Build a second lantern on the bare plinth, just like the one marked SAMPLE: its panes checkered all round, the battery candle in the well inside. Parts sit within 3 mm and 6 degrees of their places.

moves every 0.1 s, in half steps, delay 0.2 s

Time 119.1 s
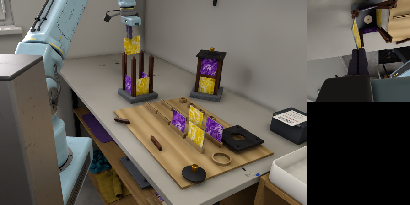C525 R475563548507600505553500415001e445502468

R500500500
hold
hold
R506508502494500508500
R510518507491500516500
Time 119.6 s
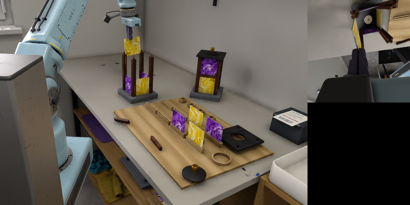C525 R475563548507600505553500415001e445503468

R510536507493502512500
R504552502
R498562499
R502568501
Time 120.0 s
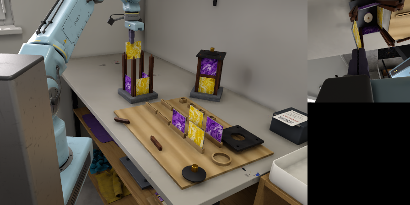C525 R476571548499600500552500415001e449509473

R500572500
R500570500
R500570500
R500568500
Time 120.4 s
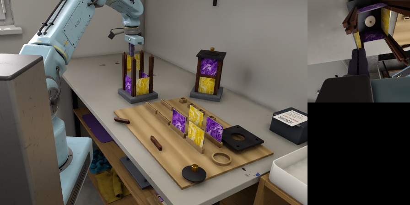C525 R476586549499600500552500415001e450513475

R500554500
R500540500
R500526500
R500516500
